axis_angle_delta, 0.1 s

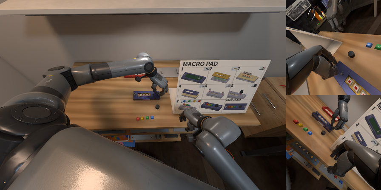R 370 -100 53, -5 -3 -100, 85 52 -5, 31, tips 17 23 123, 26 71 125, 6 71 125, -13 40 67. L 511 84 46, 0 1 -100, -1 100 1, 14, tips 17 -31 124, 25 -62 125, 6 -61 124, -14 -43 57. Head 22 56. Camera 116 27 596, 52 21 -83, 37 -93 0

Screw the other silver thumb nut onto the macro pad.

right position: 0.0 0.0 0.0; gripper: 3.1; thumb: 0.0 0.1 0.0; index: 0.0 0.0 0.0; middle: 0.0 0.0 0.0; ring: 0.0 -0.1 -0.1
left position: -0.1 -0.1 -0.1; rotation: -0.01 0.00 1.00 22.7; gripper: 1.5; thumb: 0.0 0.0 0.0; index: 0.0 0.0 0.0; middle: 0.0 0.0 0.0; ring: 0.0 0.1 0.4
